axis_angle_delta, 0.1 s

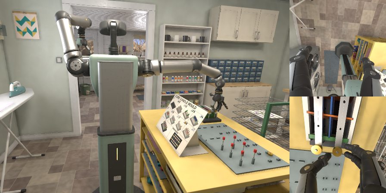R 73 -870 948, 1 -1 -100, 19 -98 2, 34, tips 0 -26 145, 23 25 147, 0 25 147, -23 102 129. L 508 225 1362, 0 0 -100, 0 -100 0, 126, tips 0 76 145, 23 -74 147, 0 -74 147, -23 -74 147. Base. Camera -1130 69 1432, 93 -24 -26, -24 -97 3

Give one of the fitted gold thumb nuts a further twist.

right position: 0.0 0.0 1.8; rotation: 0.03 0.03 1.00 2.0; gripper: 3.4; thumb: 0.0 0.0 0.0; index: 0.0 0.0 0.0; middle: 0.0 0.0 0.0; ring: 0.0 0.0 0.0
left position: 0.0 0.0 0.0
base: 0.0 0.0 0.0
